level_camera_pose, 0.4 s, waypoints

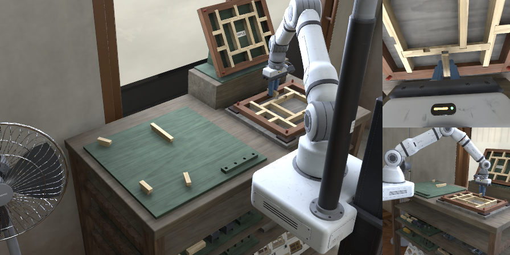R 371 929 1730, 0 100 0, -78 0 -62, 15. Camera 996, 1 54 84, 100 -1 0
R593732682500600500422500438015

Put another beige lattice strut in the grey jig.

R593733683501600500421500438000
